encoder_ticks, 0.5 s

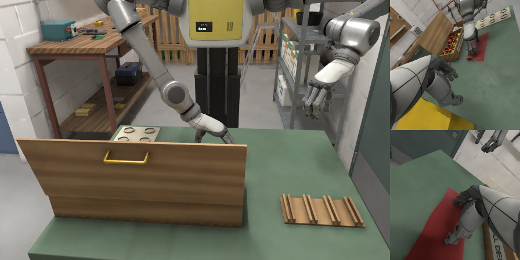R joints 95 28 -133 96 61 9 29, 590 23 18, -1 2 -100, 7 100 2, 95, tips 10 -5 134, 25 106 135, 7 107 135, -11 107 131. L joints 52 86 -64 122 88 -38 -5, 567 326 163, 0 0 -100, -62 78 0, 50, tips 13 -18 134, 25 -84 135, 6 -84 135, -11 -84 131. Torso joints 786. Base. Camera 1416 73 539, -88 -12 -47, -11 99 -3
3132,2367,534,3137,2744,2148,2383,95,10,-5,134,25,106,135,7,107,135,-11,107,131,2639,3028,1322,3437,3047,1613,1997,50,13,-18,134,25,-84,135,6,-84,135,-11,-84,131,786,0,0,2048

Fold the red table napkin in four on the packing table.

3125,2363,534,3129,2743,2150,2382,95,9,-5,134,25,106,135,7,107,135,-11,107,131,2639,3027,1321,3436,3048,1613,1996,50,13,-18,134,24,-84,135,6,-84,136,-11,-85,131,786,0,0,2048
